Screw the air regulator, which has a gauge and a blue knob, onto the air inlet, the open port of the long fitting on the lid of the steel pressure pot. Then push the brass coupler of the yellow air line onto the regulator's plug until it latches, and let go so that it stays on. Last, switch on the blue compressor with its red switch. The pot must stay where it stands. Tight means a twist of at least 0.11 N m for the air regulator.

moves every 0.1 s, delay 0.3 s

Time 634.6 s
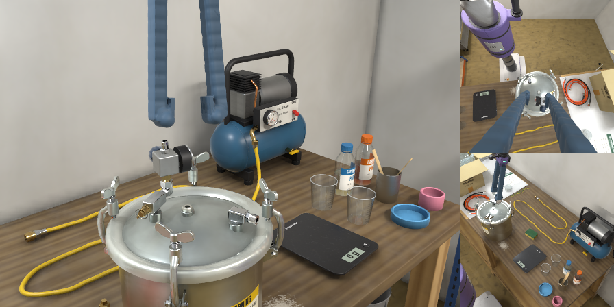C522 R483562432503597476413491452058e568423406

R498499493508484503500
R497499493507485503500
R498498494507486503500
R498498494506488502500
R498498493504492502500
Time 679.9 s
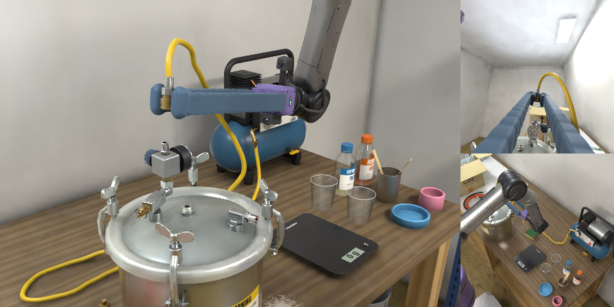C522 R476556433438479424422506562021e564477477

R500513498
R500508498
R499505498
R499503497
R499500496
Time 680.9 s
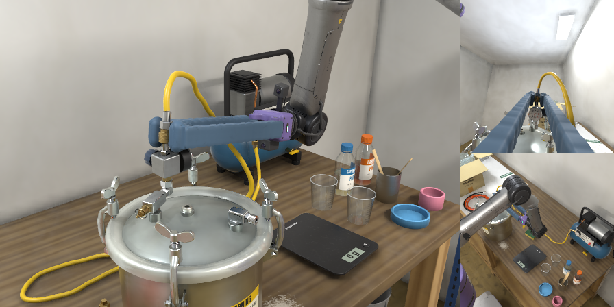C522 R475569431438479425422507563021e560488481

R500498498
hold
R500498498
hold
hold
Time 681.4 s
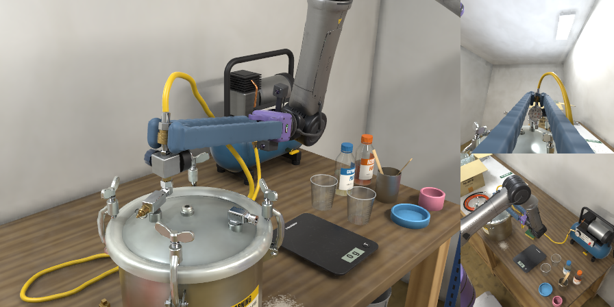C522 R475569431438479425422507562021e559488481

R499498497
hold
hold
R499498497
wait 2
R499498496505500498500
R499499496509500497500
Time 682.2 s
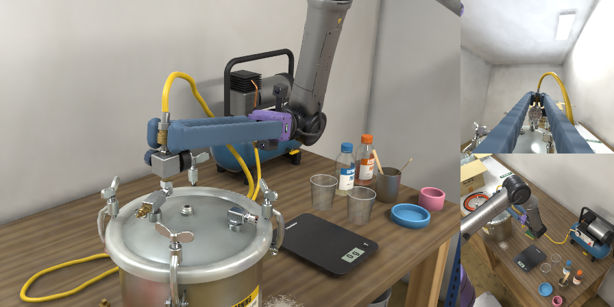C522 R474569431438480425422507562021e559487480

R500499496511500496500
R500499496510500496500
R500499496508500497500
R500500497506500498500
R501501498504500499500
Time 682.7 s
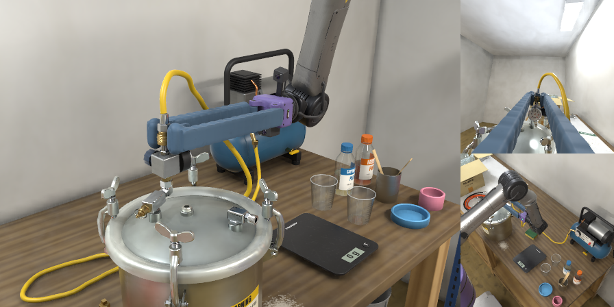C522 R474569430436492423423503563021e562478477

R501503498
R501504499
R501505499
hold
hold
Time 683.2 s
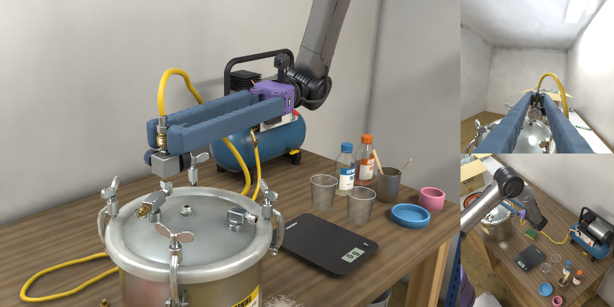C522 R474569430436500423423499564021e565470473

hold
R501503498500499499514
R501503498500499499509
hold
hold
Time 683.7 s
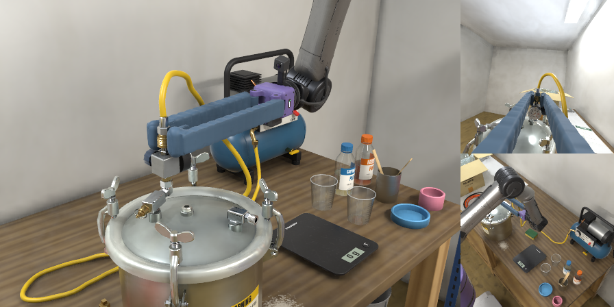C522 R474570430436499423423499564021e565471474

R502494499
R501487500
R500480498
R498474495
R496475494
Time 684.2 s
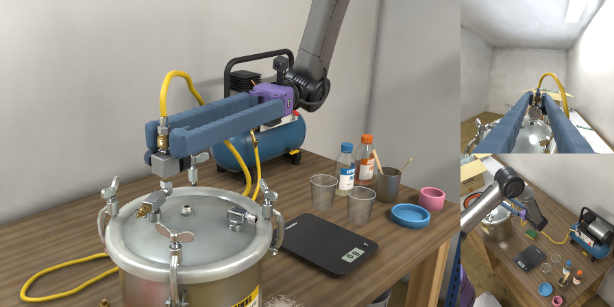C522 R474570430437500423423500563030e565471474

R497482494
R498491496
R499495498
hold
hold
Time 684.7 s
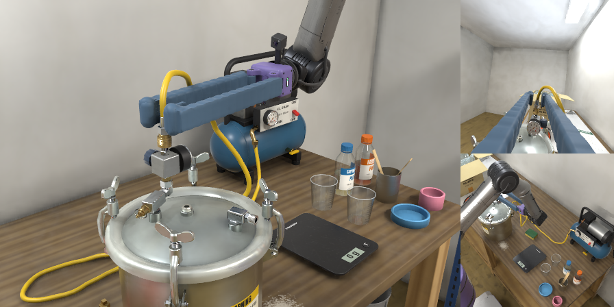C522 R473559428437501423423500563030e567463467

hold
R501498499500500500470
hold
hold
hold
R501499499
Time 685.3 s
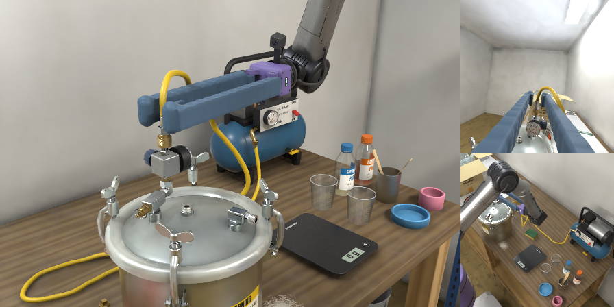C522 R472559428437500423423500563029e566462467

R501503499
R501506499
R500510498
R500512498
R500512497501500498500
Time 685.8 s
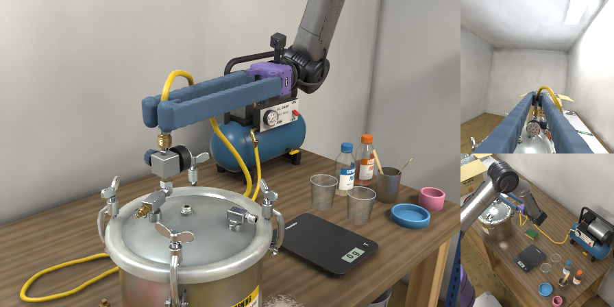C522 R473559428437500423423500563009e566463467

R499514497
R499516497502500497500
R499516497
R499514497501500498500
R498514496
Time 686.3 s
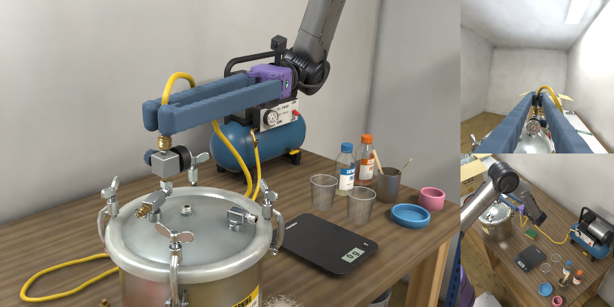C522 R473561428436501423423499564009e566463468

hold
R498513496
hold
hold
R497513495
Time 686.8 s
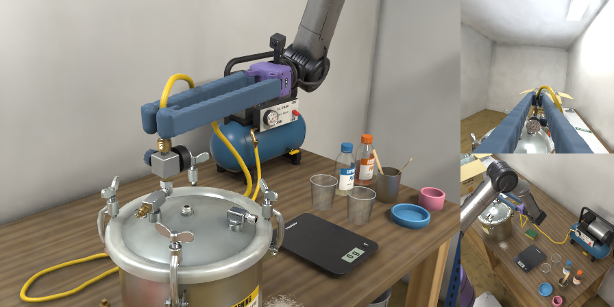C522 R472562427436503423423499564009e566462467

R497513494
hold
R497513494
hold
hold
R499510496
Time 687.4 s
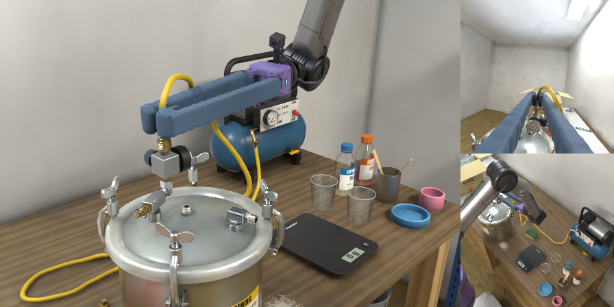C522 R472562427436504423423499564009e566461466

R500507498498500500500
R501502499
R501498499
R501497499
hold
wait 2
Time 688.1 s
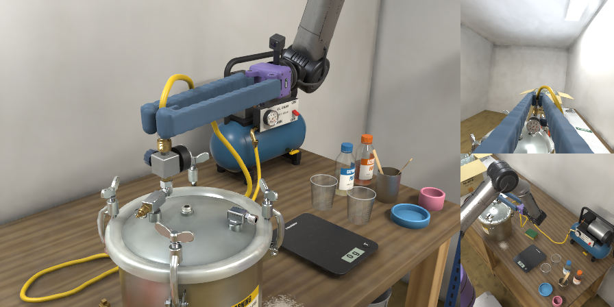C522 R472562427436503423423500564009e566462467

R501497499500500500523
hold
hold
R501499499
R502499500
R507498506
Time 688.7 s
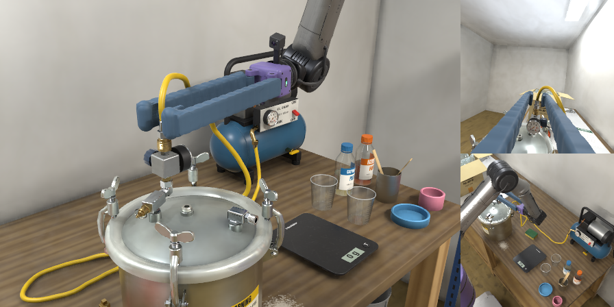C522 R472561427436503423423500564032e566462467

R513498514
R520498523
R526498529
R531498535
R534498538
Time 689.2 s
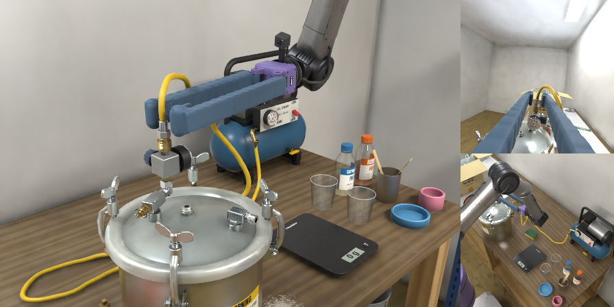C522 R476561432436503423423500564032e569462468

R534499540
R534498540
R534498540
R534499540
R533499540501503500500
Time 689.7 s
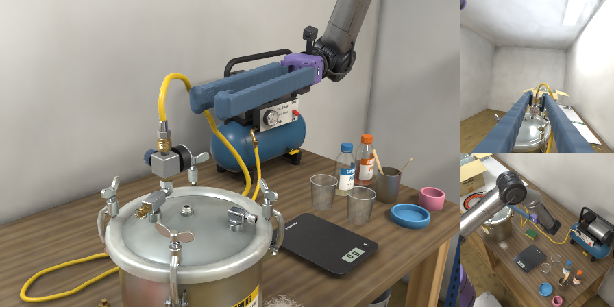C522 R493561453436503423423500564032e582466478

R530500540502508499500
R528501538503513499500
R526503540504516498500
R522505542504518496500
R520506542504518496500
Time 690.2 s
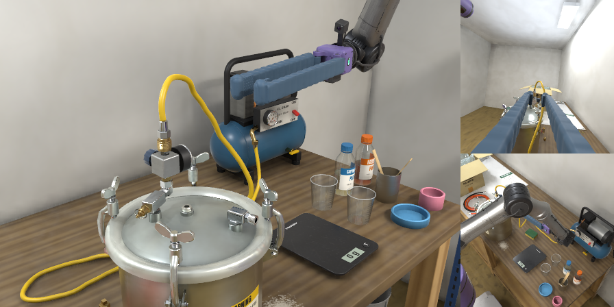C522 R511562476430506429429500570032e598470486

R520505543504517495500
R520506544503517495500
R518507543503517495500
R519508543503518494500
R520509543502518494500
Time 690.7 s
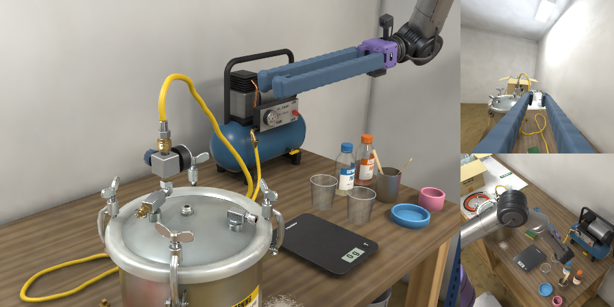C522 R522565500411514456455498589032e619462484

R520511542502518494500
R520514542501518493500
R521515541501518493500
R521517539501518493500
R521519539500519493500
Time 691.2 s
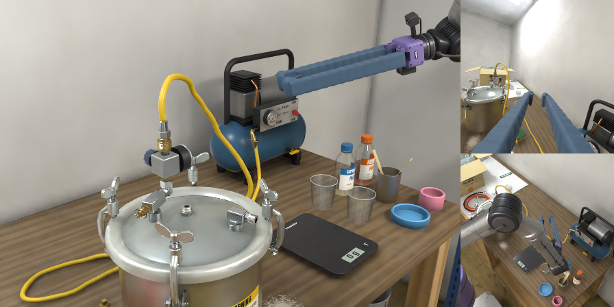C522 R533572524404524488487498599032e631456479

R520520538499518493500
R521521537499518492500
R522524537498519492500
R521524535498519493500
R520525535497518493500
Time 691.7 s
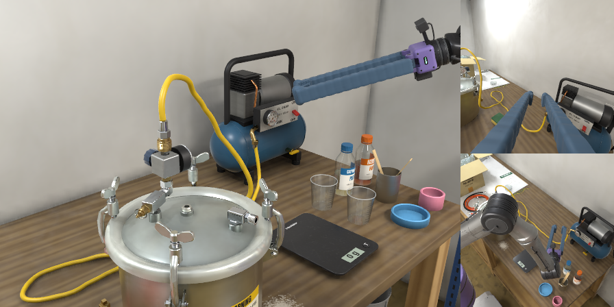C522 R544583546408534519519498598032e637452475

R521527535496518493500
R521526535496518493500
R520526535496519492500
R515528535496519492500
R509529534496518493500
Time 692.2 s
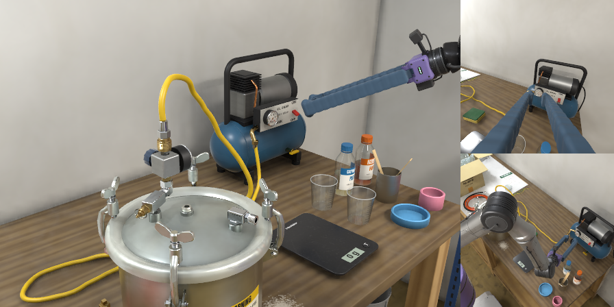C522 R556598566423546544550500587032e635451475

R502529533496514495500
R495527529497509497500
R492520522500505498500
R492514515
R494505507
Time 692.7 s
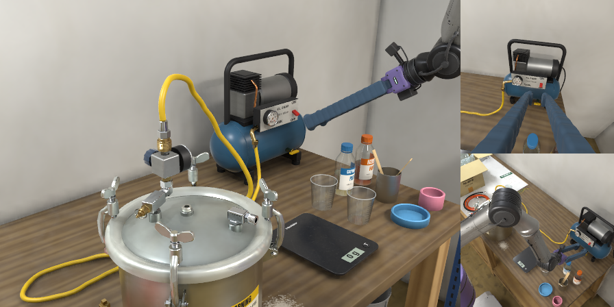C522 R561615585442557558571501570032e625455478

hold
hold
hold
hold
hold
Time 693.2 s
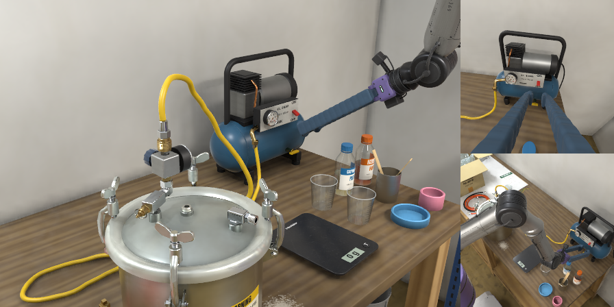C522 R559621591444557560573500568032e620461483

hold
R500498500
hold
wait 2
R494501505500500500468
R488504510
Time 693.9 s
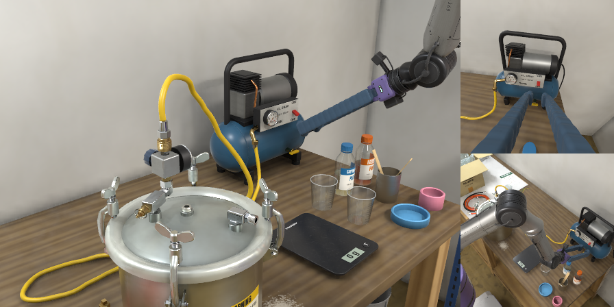C522 R558621591445557560574500568032e620461483

R486504512
R488501512
R492498508
R496495505
R499491502
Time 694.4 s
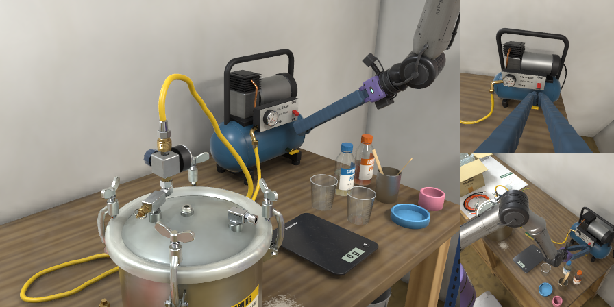C522 R553623595444557560573500568000e617464485

R500488500
R501488499
R501489499
R500489499
R500489500500500500500
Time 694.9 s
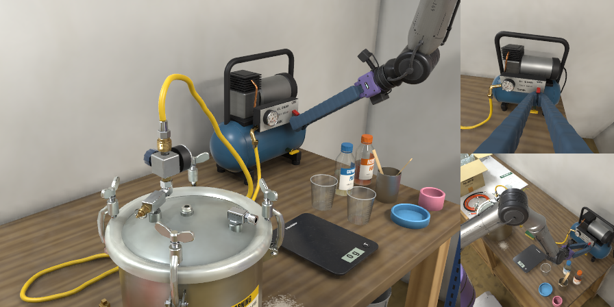C522 R551620598445557560574500568000e615463485

hold
hold
R504496495500500500540
R509495489500500500540
R517490482500500500540
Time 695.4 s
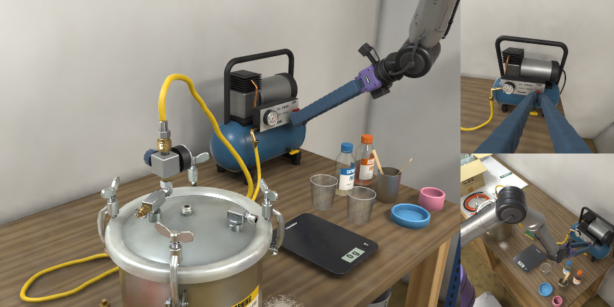C522 R551617598445558560574500568000e616461483

R522484477500500500540
R525476471500500500529
R527471469
R523473474
R517480481
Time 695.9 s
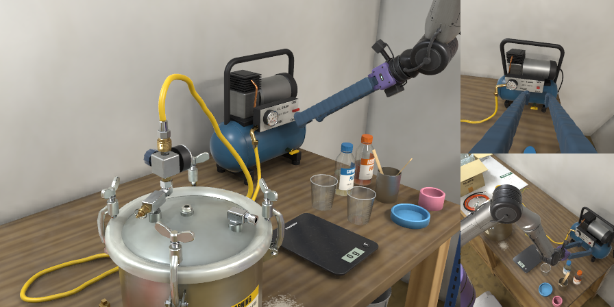C522 R559612589445557561574499567069e620455479

R508490490
hold
R501498500
hold
hold
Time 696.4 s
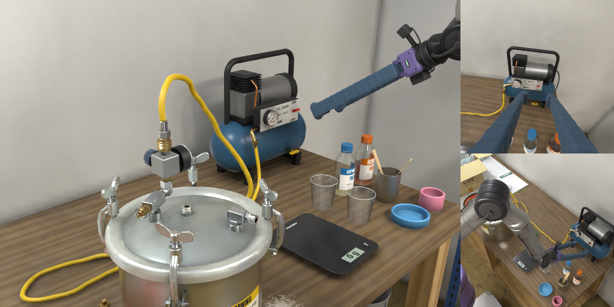C522 R568602579445557561574499567070e627444468

hold
hold
hold
hold
hold
